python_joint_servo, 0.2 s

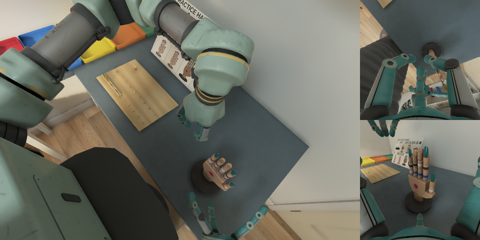R joints -26 42 -11 141 47 -12 110, 357 -147 164, 76 64 0, 56 -66 -50, 142, tips 0 -109 127, 96 55 129, -96 55 129. L joints 102 22 -85 114 -114 115 55, 402 41 268, 0 -1 -100, 100 -1 0, 22, tips 0 19 146, 17 -9 146, -16 -9 146. Torso joints 359. Base. Camera 199 -54 690, 38 29 -88, 75 -65 11
right.servo_j([-0.459, 0.730, -0.184, 2.459, 0.829, -0.207, 1.912])
right.gripper.move(0.142)
right.move_thumb(0.000, -0.109, 0.127)
right.move_index(0.096, 0.055, 0.129)
right.move_middle(-0.096, 0.055, 0.129)
left.servo_j([1.780, 0.377, -1.479, 1.982, -1.993, 1.999, 0.956])
left.gripper.move(0.022)
left.move_thumb(0.000, 0.019, 0.146)
left.move_index(0.017, -0.009, 0.146)
left.move_middle(-0.016, -0.009, 0.146)
torso.move(0.359)
base.move(0.000, 0.000, 0.000)

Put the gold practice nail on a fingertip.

right.servo_j([-0.459, 0.729, -0.184, 2.459, 0.828, -0.207, 1.912])
right.move_index(0.095, 0.055, 0.129)
right.move_middle(-0.095, 0.055, 0.129)
left.servo_j([1.767, 0.539, -1.498, 2.092, -1.998, 1.991, 0.904])
left.move_middle(-0.017, -0.009, 0.146)
